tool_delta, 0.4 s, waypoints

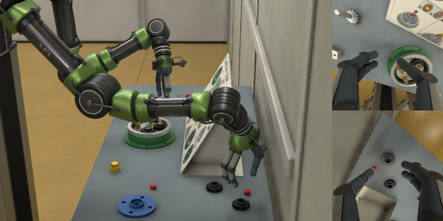R 194 751 1291, 0 100 0, -81 0 -58, 58, tips 0 -38 146, 12 37 147, -12 37 147. L -20 735 1855, 0 100 0, 25 0 -97, 39, tips 0 28 145, 12 -28 147, -12 -28 147. Base. Camera 852, -1 39 92, 100 2 0

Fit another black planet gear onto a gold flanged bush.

R500500500500500500501t500500500i500500500m500500500 L533447499504500480492t500495499i500506499m500506499 B500500500
